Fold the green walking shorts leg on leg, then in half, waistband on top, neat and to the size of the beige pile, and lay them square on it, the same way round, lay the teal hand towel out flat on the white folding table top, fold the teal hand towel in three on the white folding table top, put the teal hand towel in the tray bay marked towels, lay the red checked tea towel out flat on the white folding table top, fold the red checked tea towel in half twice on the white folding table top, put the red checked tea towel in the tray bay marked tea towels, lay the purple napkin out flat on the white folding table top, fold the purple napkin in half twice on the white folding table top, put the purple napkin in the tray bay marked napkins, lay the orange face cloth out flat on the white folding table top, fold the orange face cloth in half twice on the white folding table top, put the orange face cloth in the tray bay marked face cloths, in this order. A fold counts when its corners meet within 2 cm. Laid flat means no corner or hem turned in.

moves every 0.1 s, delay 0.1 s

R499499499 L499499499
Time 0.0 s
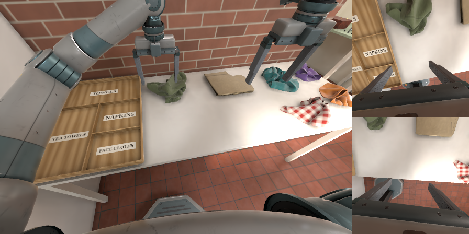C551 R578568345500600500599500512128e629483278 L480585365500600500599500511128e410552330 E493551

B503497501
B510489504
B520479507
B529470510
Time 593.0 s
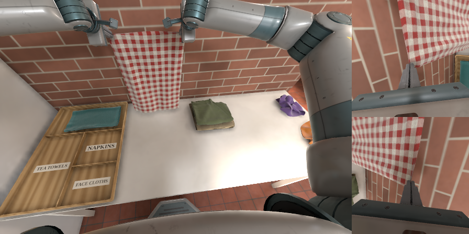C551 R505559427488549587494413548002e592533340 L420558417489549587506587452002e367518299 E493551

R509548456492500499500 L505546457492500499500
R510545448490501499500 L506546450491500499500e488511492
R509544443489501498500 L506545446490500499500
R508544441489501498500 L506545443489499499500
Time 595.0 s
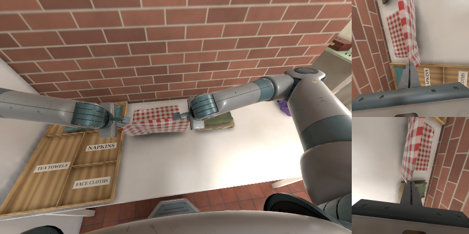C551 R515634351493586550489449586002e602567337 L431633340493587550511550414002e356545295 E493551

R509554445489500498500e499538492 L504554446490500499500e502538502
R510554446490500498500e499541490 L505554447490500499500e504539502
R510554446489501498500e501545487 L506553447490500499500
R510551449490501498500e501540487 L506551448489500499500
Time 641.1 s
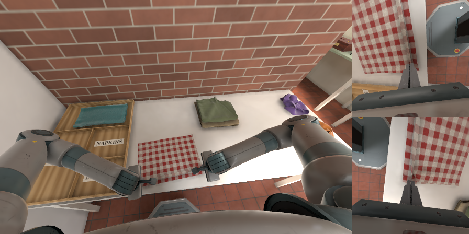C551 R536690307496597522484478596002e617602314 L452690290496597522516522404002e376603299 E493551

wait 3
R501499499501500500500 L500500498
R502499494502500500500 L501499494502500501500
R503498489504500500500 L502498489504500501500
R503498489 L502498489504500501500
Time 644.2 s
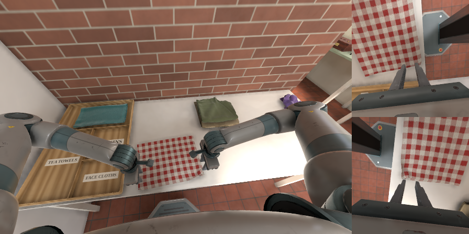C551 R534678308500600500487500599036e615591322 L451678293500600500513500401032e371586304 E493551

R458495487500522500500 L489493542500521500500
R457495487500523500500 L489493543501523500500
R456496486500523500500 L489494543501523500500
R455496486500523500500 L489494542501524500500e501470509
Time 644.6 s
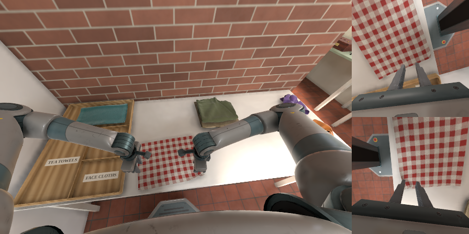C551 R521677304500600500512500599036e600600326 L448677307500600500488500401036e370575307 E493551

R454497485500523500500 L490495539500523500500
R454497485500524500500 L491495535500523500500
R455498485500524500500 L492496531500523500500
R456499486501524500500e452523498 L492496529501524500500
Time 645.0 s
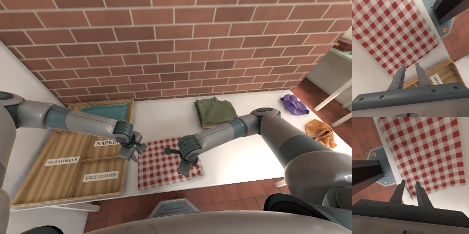C551 R508676300500600500533500594036e588607328 L445675318500600500466500406036e370568309 E493551

R456500485501523500500e452522496 L493497526501524500500
R455500486501523500500 L493499524501524500500
R453499486500523501500 L494501522500523500500
R452498486500524501500e449513496 L495501522500523500500
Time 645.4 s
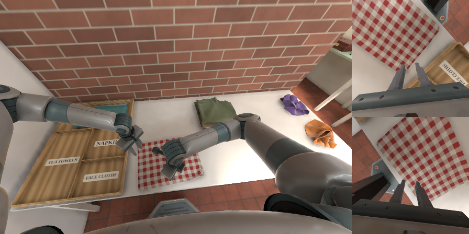C551 R495676296501600500556499583036e572614327 L442675327500600500443500418036e372564310 E493551

R452498487500524501500e449505500 L496501520500523500500
R454499487500523500500e450505498 L496501519501524500500
R455501488500523500500e452504495 L496502517501524500500
R455501488500523500500e453500496 L496502516501524500500
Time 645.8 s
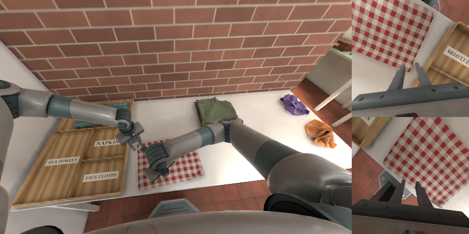C551 R480676292501600500576500566036e556618325 L441676334500600500425500434036e373561312 E493551

R454503488501524501500e454501493 L497503514500523500500e504502502
R454504487501524501500e455505488 L497504512500523500500e500509499
R454504486500524501500 L497505510500523500500e500511499
R456503486500523501500 L498504508500523500500
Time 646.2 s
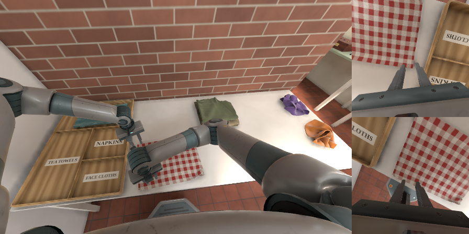C551 R465677289501600500590499544036e541619323 L439677339500600500410500456036e375561313 E493551

R461502488500519501500 L498504506500520501500
R469502491500515501500 L500503504501516500500
R480501495501510501500 L501502502501510500500
hold
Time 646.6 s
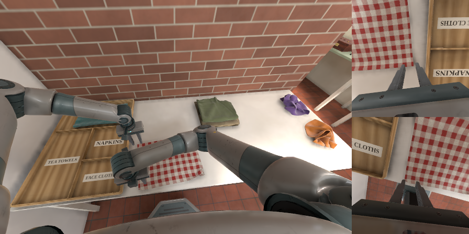C551 R453678285501600499597499523036e530622317 L439678341500600500403500477036e375562313 E493551

hold
L501499499
R501499499500500500500
hold
hold
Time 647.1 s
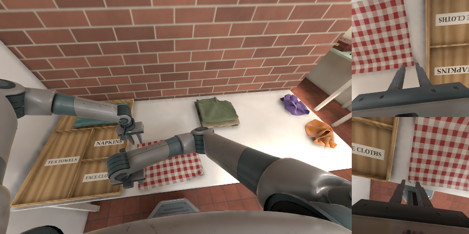C551 R450678284500600500598500519036e527623315 L439678342501600500402501482036e375562313 E493551

hold
hold
L502498499
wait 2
R501508499 L501508498
R501518498500500499503 L500519496
R501529498500499498500 L500530495500500499500
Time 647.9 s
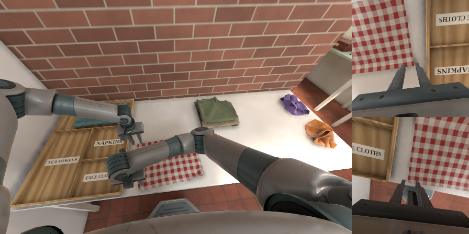C551 R450679284500600500598500519037e527623315 L439679342501600500402501482036e375562313 E493551

R501534499501499498496e500506492 L500534495500499498500
R501533499 L501533496
R501530500 L502529497
R501522500500500500500 L502522498501500499500
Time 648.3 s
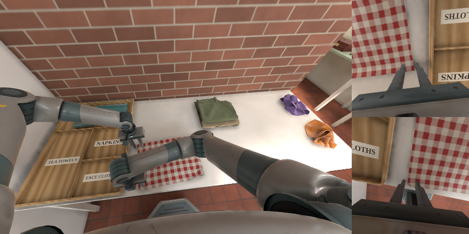C551 R450690284503600500598497519035e527626313 L439690340502600500402502481036e376570312 E493551

R501516500 L501515499
R501509499
hold
R501502499
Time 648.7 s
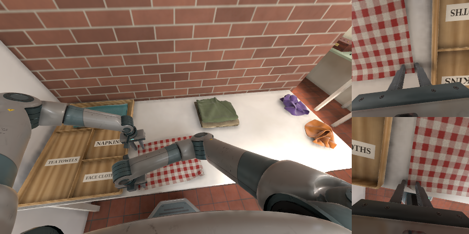C551 R450695285503600500598497520035e528628311 L439695340503600501402503481036e377574312 E493551

hold
hold
R501502499500500500494 L500501499500500501493
R502502500
hold
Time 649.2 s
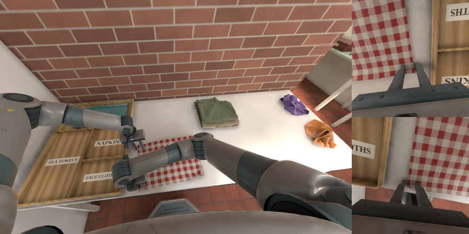C551 R450695285503600500598497520029e527628311 L439695341503600501402503481029e377574312 E493551

hold
R501502500500500501494 L500502499500500501494
hold
hold
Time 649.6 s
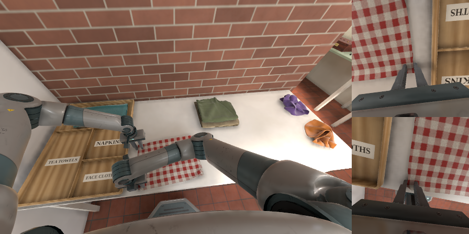C551 R450695285504600500598496520024e528628312 L439695341503600501402503481025e377574312 E493551

hold
R501502499500500501493 L500502499500500500493
R502502500
L501502499
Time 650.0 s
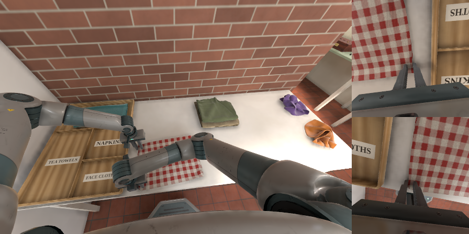C551 R450695285503600500598497520019e528628312 L439695341503600501402503481019e377574313 E493551

hold
R503502500500501500493 L501502499500500501492
hold
L502502499
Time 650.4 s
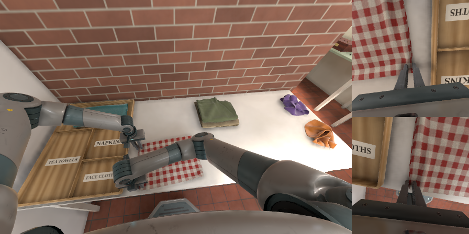C551 R450695285502600500598498520014e528628312 L439695341503600501402503481015e377574312 E493551

hold
R502502500500500500494 L502502499500500500492
R503501500 L502501499
R503502500500500499495 L502501499500500500494
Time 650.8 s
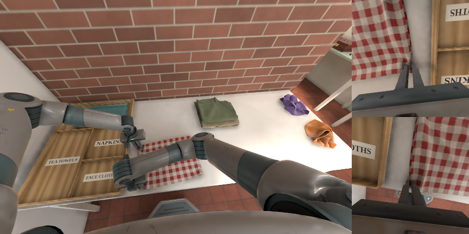C551 R450694285502600501598498519009e528628312 L439695341503600501402503481013e377574313 E493551

R504501499500500499495 L501501499500500500494
L501502498
R503503500500500500500
hold
hold
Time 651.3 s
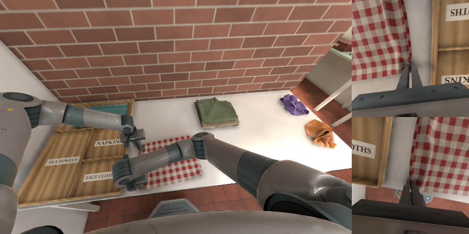C551 R450694285503600500598497520005e528628312 L439694341503600501402503481008e377574313 E493551

R503501500 L501500498
R503499500 L501498498
R503495501 L501493499
R503490501 L501488499
R505483501500500500490 L504480500500500500490
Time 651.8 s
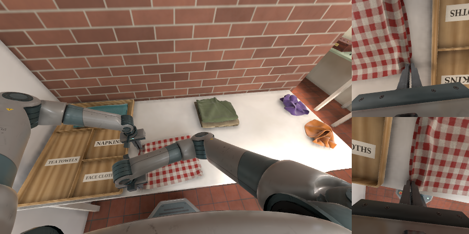C551 R450693285503600501598497520002e529627312 L439693341503600501402503481005e376573312 E493551

R508477501 L507475501
R510475500 L510474501
R510478500 L509477500
R507485500e503493508 L507484500
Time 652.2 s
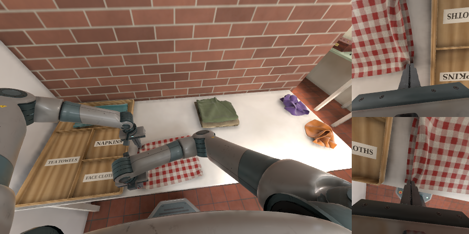C551 R453687285503600501598497520002e530626314 L441686341503600501402503481002e376568313 E493551

hold
hold
hold
hold
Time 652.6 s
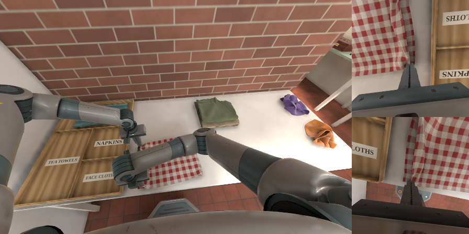C551 R454684285503600500598497520002e530625315 L442684341503600501402503481002e376567313 E493551

hold
R499508499500500499500 L498507498e502502501
R497516499500500498514 L495514497
R496519498500500498508 L494519497
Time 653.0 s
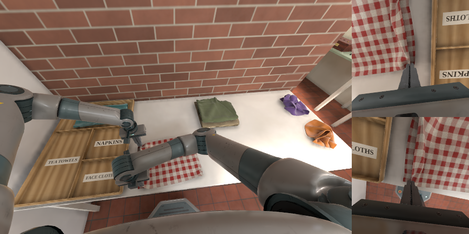C551 R453686285504600500598496520015e529625315 L441685341503600501402503481002e376568313 E493551

R496516499501500498511 L494518497
R497510499 L497513498
R497506500501500500521 L499509500
R498503501 L501505500
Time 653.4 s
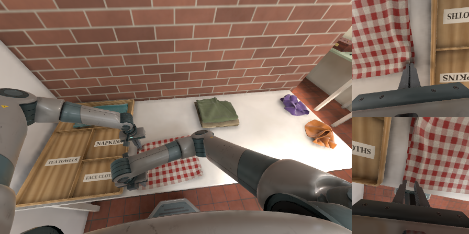C551 R452690285506600501598494520040e528626313 L440690340503600501402503481002e377570312 E493551

R498501501500500500509 L501504500
R499500501
R499499501
hold
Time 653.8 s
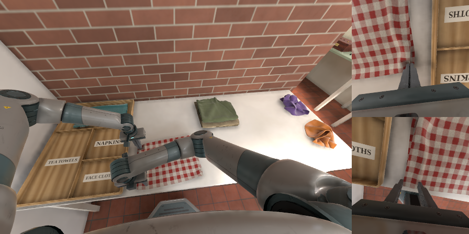C551 R451691286506600501598494520051e527626313 L440691341503600501402503481002e377571312 E493551

hold
hold
R501503499500500500506
R500506499500500500508
R500510498
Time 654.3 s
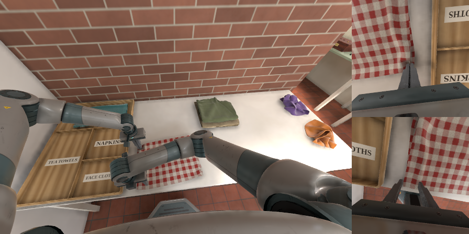C551 R451691286506600501598494520057e527626313 L440691341503600501402503481002e377571313 E493551

R500512499
R501512499
R501510499
R501506499
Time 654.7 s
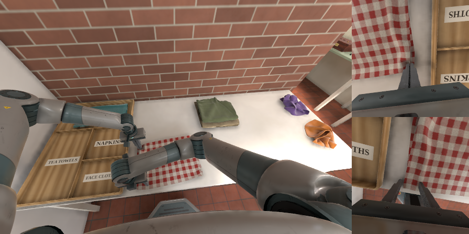C551 R451694286506600501598494520059e527627312 L440691341503600501402503481002e377571313 E493551

hold
hold
hold
hold
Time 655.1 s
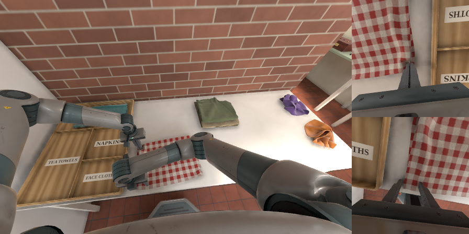C551 R450695286505600501598495520059e527627312 L439692341503600501402503481002e376572313 E493551

R502504499500500498492
R503504499500500498484
hold
R504504500
hold
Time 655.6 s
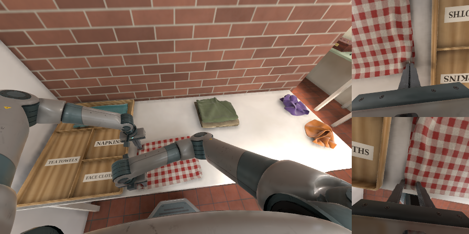C551 R450695286505600501598495520043e527627312 L440692341503600501402503481002e377572313 E493551

R504504500500501499491
R505504500
R506503500501500499491
hold
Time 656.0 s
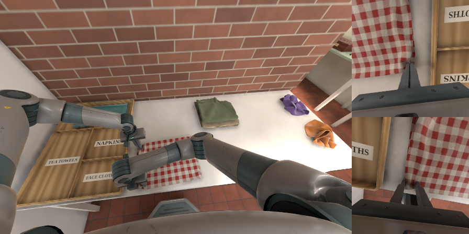C551 R451695286505600501598494519026e528627312 L440691341503600501402503481002e377572313 E493551

hold
hold
hold
R504503499500500500492
R504503500500501500490
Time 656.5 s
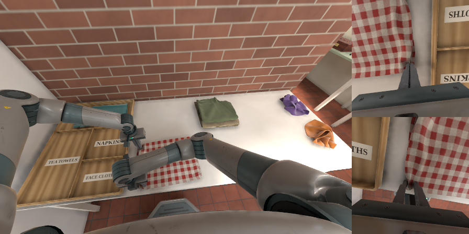C551 R451695286506600501598494520025e528627312 L440691341503600501402503481002e377572313 E493551

R503503500500501500491
R503503500500500500492
R503504499500500500495
R503504499500500500495
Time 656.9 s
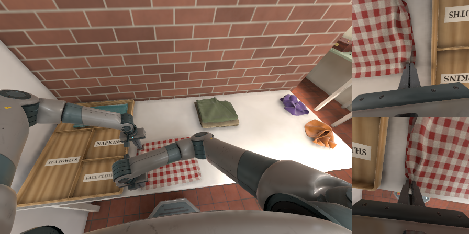C551 R452695286506600501598494519010e528627312 L440691341503600501402503481002e377572313 E493551

hold
hold
hold
R503502499500500500490
R503499498 L501497499
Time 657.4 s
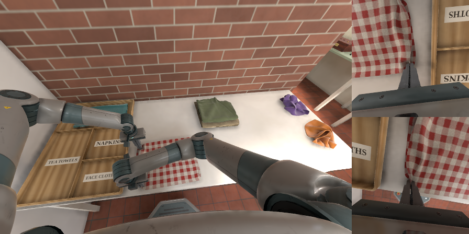C551 R452695286506600501598494519004e528627312 L440691341503600501402503481002e377572313 E493551

R503494498 L501494499
R504488499 L502489499
R507479500e504492510 L508479501
R511473501 L515470502
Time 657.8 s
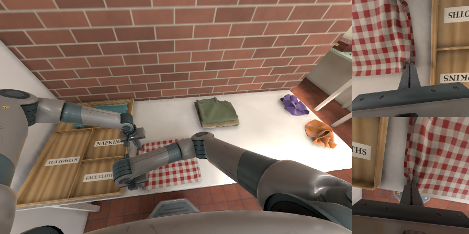C551 R452694286506600501598494520003e528627312 L440690340503600501402503481002e377571312 E493551

R514472502 L518466503
R515475502e508486516 L518468502
R512483501e505487514 L513478501
hold
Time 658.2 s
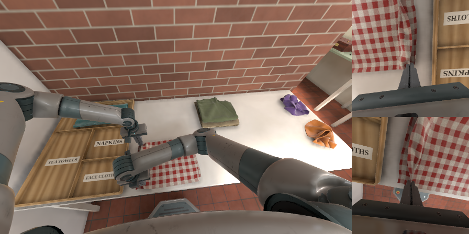C551 R456685287506600501598494519003e531623317 L445680342503600501402503481002e378564315 E493551

R503496499 L503495500
hold
hold
hold
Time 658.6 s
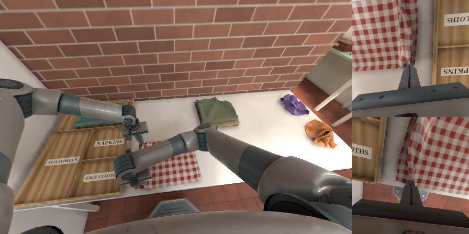C551 R457683287506600501598493519003e531622318 L446678342503600501402503481002e378564315 E493551

hold
hold
L501499499
hold
